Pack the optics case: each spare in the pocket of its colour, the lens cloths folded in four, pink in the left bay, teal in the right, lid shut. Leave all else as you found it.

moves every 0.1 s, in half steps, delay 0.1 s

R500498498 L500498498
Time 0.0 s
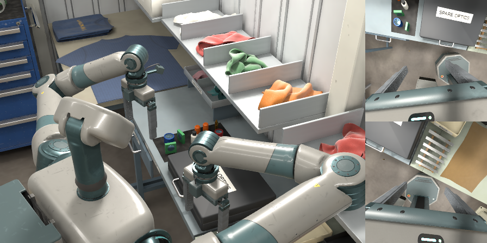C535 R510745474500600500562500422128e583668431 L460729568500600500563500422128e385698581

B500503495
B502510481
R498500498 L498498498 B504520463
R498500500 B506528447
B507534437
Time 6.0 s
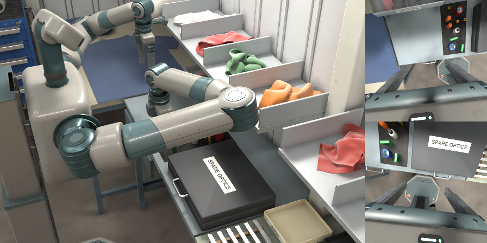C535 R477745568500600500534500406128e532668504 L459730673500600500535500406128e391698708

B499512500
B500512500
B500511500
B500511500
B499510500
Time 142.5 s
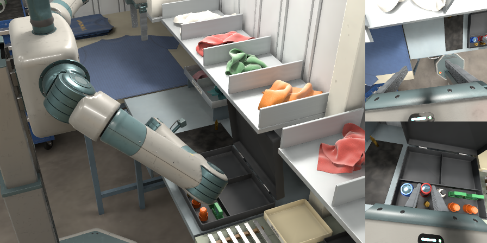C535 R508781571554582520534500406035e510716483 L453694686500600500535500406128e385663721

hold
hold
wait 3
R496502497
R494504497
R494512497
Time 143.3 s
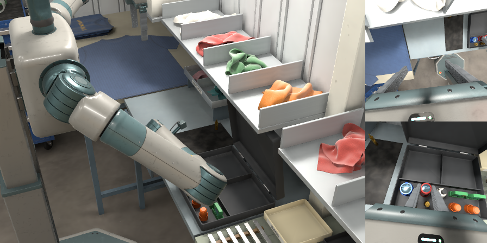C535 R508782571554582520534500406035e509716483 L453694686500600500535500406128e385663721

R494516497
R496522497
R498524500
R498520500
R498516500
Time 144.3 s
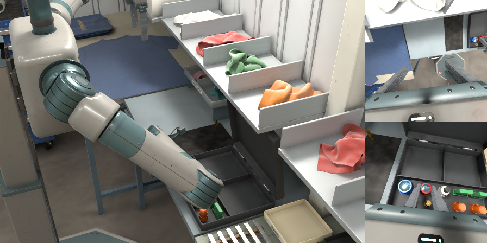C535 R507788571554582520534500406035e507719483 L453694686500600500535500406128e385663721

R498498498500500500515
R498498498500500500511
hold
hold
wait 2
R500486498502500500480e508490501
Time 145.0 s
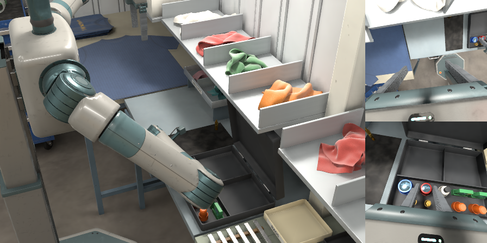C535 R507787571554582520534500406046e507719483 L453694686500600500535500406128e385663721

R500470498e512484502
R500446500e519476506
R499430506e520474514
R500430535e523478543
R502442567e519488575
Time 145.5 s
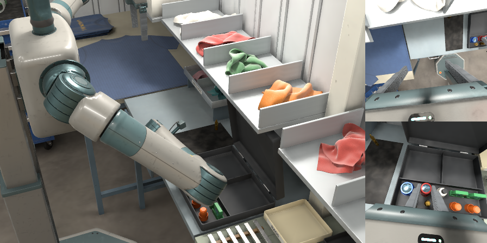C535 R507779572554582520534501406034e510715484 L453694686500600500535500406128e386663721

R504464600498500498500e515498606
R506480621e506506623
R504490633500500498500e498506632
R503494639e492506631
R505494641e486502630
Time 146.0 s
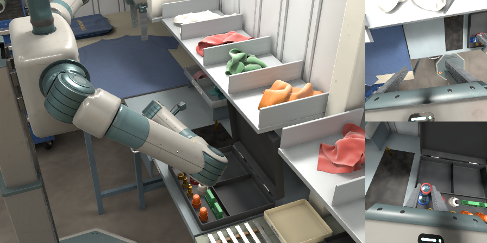C535 R508774595554582520534500406034e512716507 L453694686500600500535500406128e386663722

R505494641e483498629
R505494641502498498500e477494628
R503496641e471492625
R503496641e467490624
R505496639502500498500e462486621
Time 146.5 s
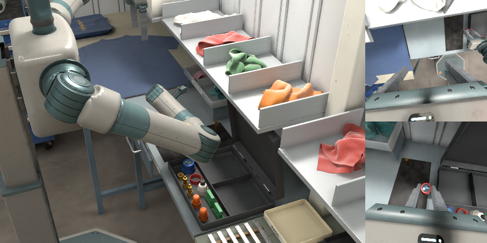C535 R509774622555581520534500406034e507715532 L453694686500600500535500406128e386663721

R515498631e463484611
R527502619e464482599
R546510596e472482574
R562514574e480482553
R575518554502498498500e487484538
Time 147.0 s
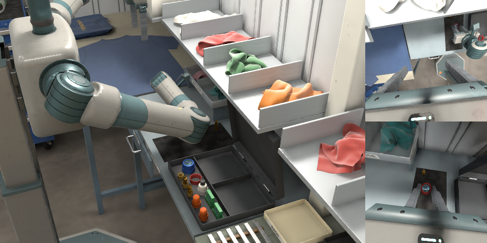C535 R515776645555581520534500406034e501712550 L453694686500600500535500406128e386663721

R578520543e490486531
R569518533
R557514525
R536508515
hold
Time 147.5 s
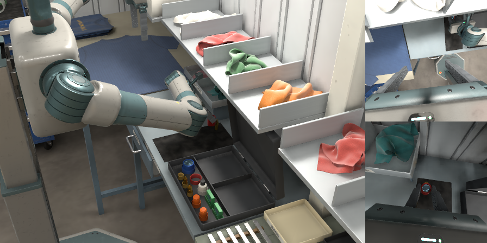C535 R528779652555581520534500406034e499709555 L453694686500600500535500406128e386663721

hold
hold
hold
hold
R487494494
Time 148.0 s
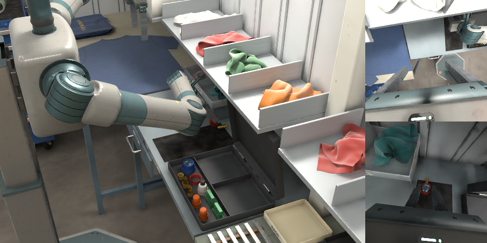C535 R529780652555581521535500406034e499709555 L453694686500600500535500406128e386663721

R476488489
R466484486
R464482483
R472486487
hold
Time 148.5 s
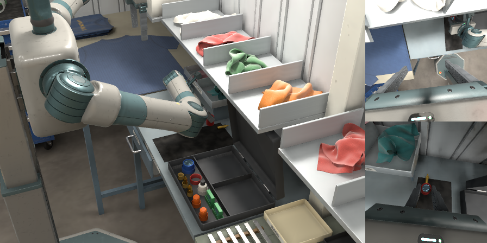C535 R524777650555581521535501406034e500710553 L453694686500600500535500406128e386663722

hold
R496496497
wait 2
R489492484
R479486468e514498478
R466478441500500502500e524502458
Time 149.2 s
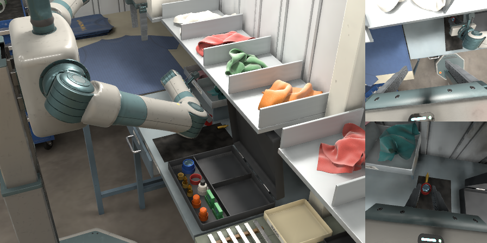C535 R522777649555581521535500406034e500711551 L453694686500600500535500406128e386663721

R456474419e531504443
R451474402e531510430
R451478389e531512420
R461484379498502502500e530514412
R470492373e530514404
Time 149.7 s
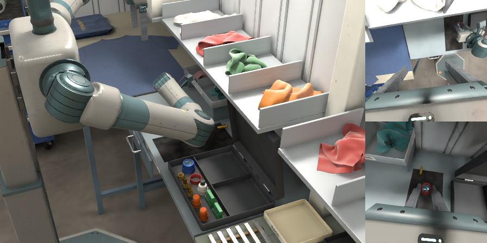C535 R514773633555581521535501406034e507712538 L453694686500600500535500406128e386663721

R480496366e527512395
R484498365e524512389
R486498363e521508386
R486500363e517508383
R488498364e515502383
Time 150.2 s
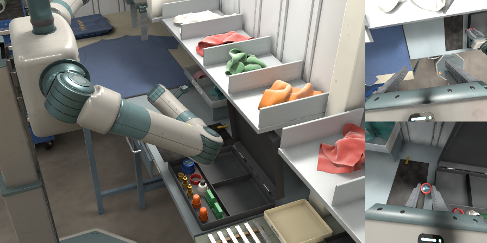C535 R510772609554581520534501406034e511714516 L453694686500600500535500406128e386663721

R488498366e511498382
R488500366e508494379
R486502367e502494380
R486510375e495496385
R488520390e490498397
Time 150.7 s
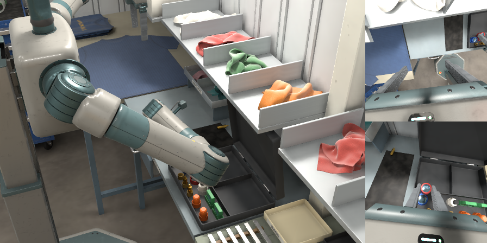C535 R508772583554582520534501406034e512714493 L453694686500600500535500406128e385663721

R492534423500500500500
R496544455
R496544479
R498536491
R499524496
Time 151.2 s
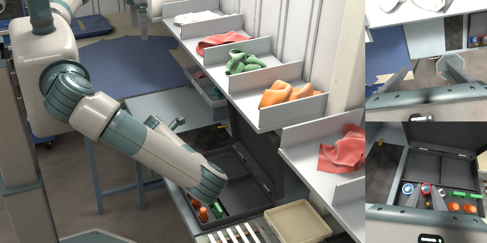C535 R507779571554582520534500406034e509716483 L453694686500600500535500406128e385663721

R498512498
hold
hold
hold
R498502498
R498506498
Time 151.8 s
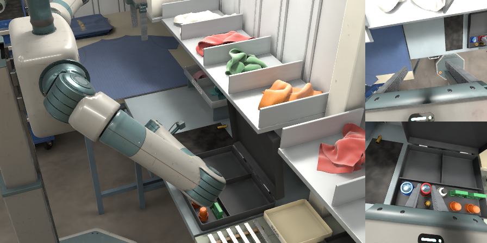C535 R507782571554582520534500406034e509717483 L453694686500600500535500406128e385663722

R498512498
R498518498
R500522498
R500524498e498504502
R498520498
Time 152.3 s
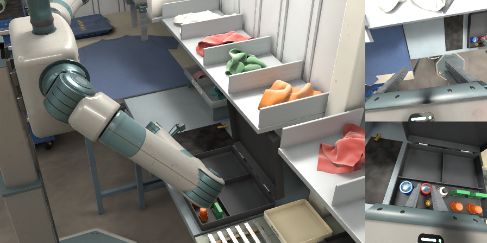C535 R507785571554582520534500406034e508718483 L453694686500600500535500406128e385663722

R498516498
hold
hold
hold
hold
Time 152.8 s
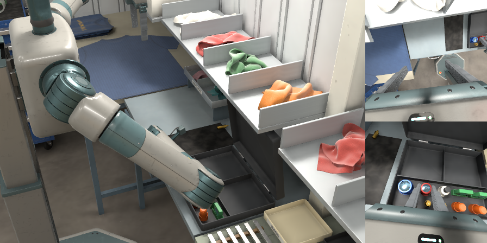C535 R507787571554582520534500406034e507719483 L453694686500600500535500406128e386663722

R498500498500500500514
R498500498500500500511
hold
hold
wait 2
R498484498
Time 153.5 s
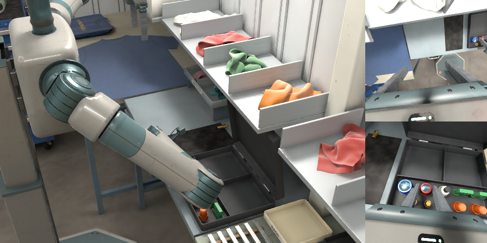C535 R507788571554582520534500406045e507719483 L453694686500600500535500406128e386663722

R498470498
R498446500
R499432508e521474516
R503434539499500504500
R507448572497500506500
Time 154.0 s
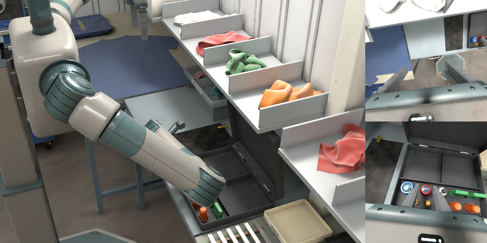C535 R507779573554582520534501406045e510716485 L453694685500600500535500406128e386663722

R507470605497500508500e519492609
R508486623497500508500e512496624
R508498636496500509500e505498631
R509502638498500510500e497498630
R509502640498500510500e491496628
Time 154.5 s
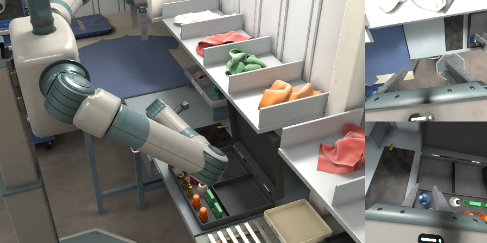C535 R509776596549585518534500406045e512715507 L453694686500600500535500406128e386663722

R507504638498500510500e485494627
R507502638498500510500e481490627
R507502638498500510500e475488626
R509502638498500510500e469484624
R506502635499498508500e465482624
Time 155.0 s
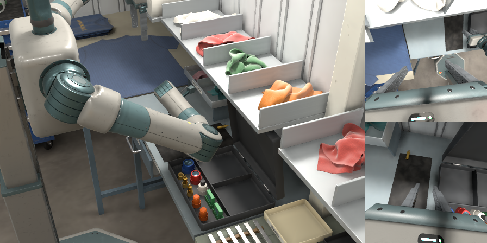C535 R511777622543589516534500406045e509713531 L453694686500600500535500406128e386663721

R505502617499498508500
R503500594
R503498560
hold
R500498510502500500500
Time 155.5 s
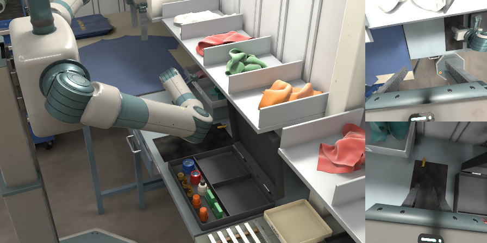C535 R512778640540590515534500406045e503710547 L453694686500600500535500406128e386663721

hold
hold
hold
R509502504501500496485
R522508512503500492500
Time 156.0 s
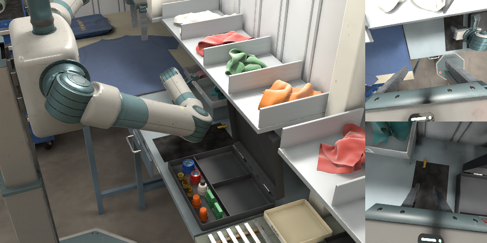C535 R512778641540590515534500406030e503711547 L453694686500600500535500406128e386663721

R542518524505500485500
R557524533508502479500
R566528539509502475500e479504529
R570530539511502474500e476504530
R572528540511502472500e474504532
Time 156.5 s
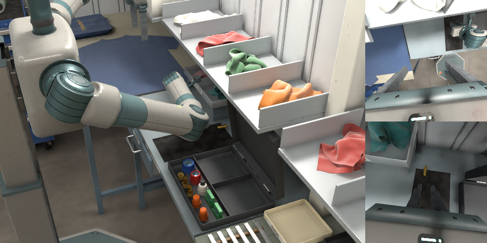C535 R522783647551584518533500406030e500711552 L453694686500600500535500406128e386663721

R570528539511500472500
R563528534508500477500
R552530528507500483500
R540530517504500489500
R528528511
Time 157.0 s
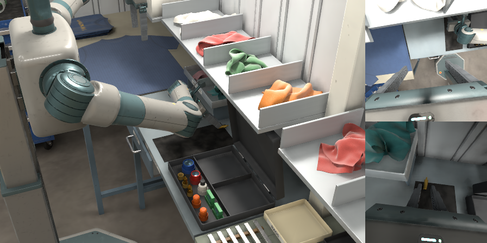C535 R534789654562575522533500405030e495713557 L453694686500600500535500406128e386663721

R519522506
R514516503
hold
R502504498
hold
